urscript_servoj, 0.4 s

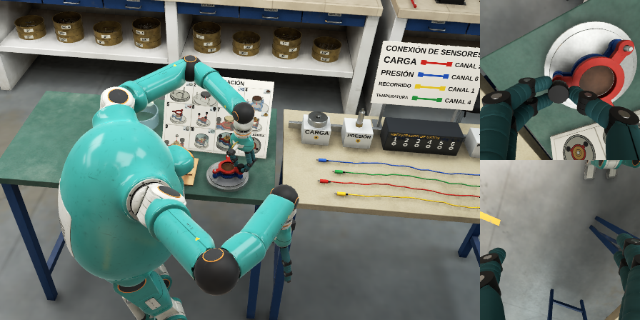R joints 65 111 -54 130 107 -81 -52, 297 -383 162, 0 0 -100, 0 100 0, 126, tips 0 -75 146, 12 74 147, -12 74 147. L joints 90 47 -76 108 -90 85 -157, 406 76 86, 0 0 -100, -54 84 0, 16, tips 0 17 145, 12 -17 146, -12 -15 146. Torso joints 485. Base. Camera -185 -1083 1260, 34 67 -66, 91 -42 4
servoj([1.1303, 1.9297, -0.9454, 2.2660, 1.8707, -1.4134, -0.9033]) # right
rq_move(0) # right
set_thumb([0.000, -0.075, 0.146]) # right
set_index([0.012, 0.074, 0.147]) # right
set_middle([-0.012, 0.074, 0.147]) # right
servoj([1.5754, 0.8146, -1.3280, 1.8862, -1.5632, 1.4880, -2.7435]) # left
rq_move(222) # left
set_thumb([0.000, 0.017, 0.145]) # left
set_index([0.012, -0.017, 0.146]) # left
set_middle([-0.012, -0.015, 0.146]) # left
set_torso([0.485])
set_base([0.000, 0.000, 0.0000])

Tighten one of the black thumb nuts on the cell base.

servoj([1.5684, 0.8089, -1.3202, 1.8869, -1.5685, 1.4924, -1.9057]) # left
rq_move(208) # left
set_thumb([0.000, 0.022, 0.145]) # left
set_index([0.012, -0.021, 0.146]) # left
set_middle([-0.012, -0.019, 0.147]) # left
set_base([0.000, 0.000, 0.0002])
